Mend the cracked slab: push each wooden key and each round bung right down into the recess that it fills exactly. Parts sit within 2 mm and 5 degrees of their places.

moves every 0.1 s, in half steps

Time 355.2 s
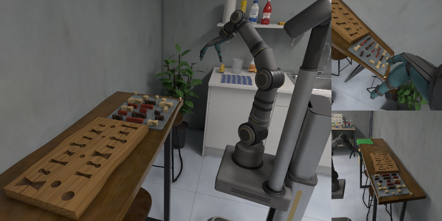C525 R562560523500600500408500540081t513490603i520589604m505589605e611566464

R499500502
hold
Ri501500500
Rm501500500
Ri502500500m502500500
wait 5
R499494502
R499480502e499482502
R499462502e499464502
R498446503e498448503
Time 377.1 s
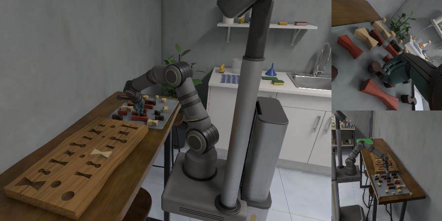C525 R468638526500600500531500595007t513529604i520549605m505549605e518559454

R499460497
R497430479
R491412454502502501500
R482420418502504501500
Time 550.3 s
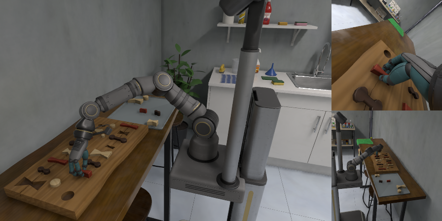C525 R434632398502600497466498406007t513528604i521547606m505549605e500575472

R500484500503500502500t500498500i500502500m500502500
R498470496504500505500t500498500i500502500m500503500
R496474483504500505500t500495500i500507500m500506500
R494488475i500508500
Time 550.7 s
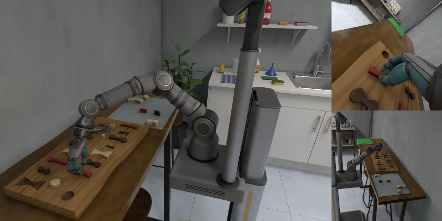C525 R434629397500600499466499406013t513525605i521550606m505552605e501574470

R495504478t500497500
R497514486m500502500
R498512496500500500500
hold
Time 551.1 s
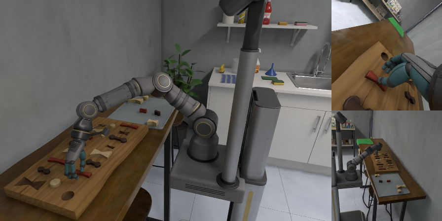C525 R433630394500600500466499406022t513522604i521557606m505556605e500575468

Ri499500500
hold
hold
R504484512t500494500i500505500m500506500
R508464529t500492500i500506500
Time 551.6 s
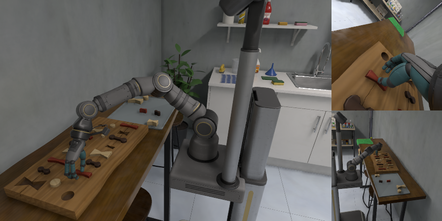C525 R433629395500600500466500406026t513520604i520559606m505559605e500575468

R515458566
R523466604500498500500t500497500
R528482633
R531494647500496500500t500501500
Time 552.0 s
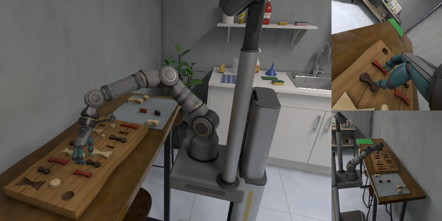C525 R436624410499600500467500406035t513515604i520563606m505562605e506570476

R535498651e564482587
R539498654
R540498652501496498500
R540498652
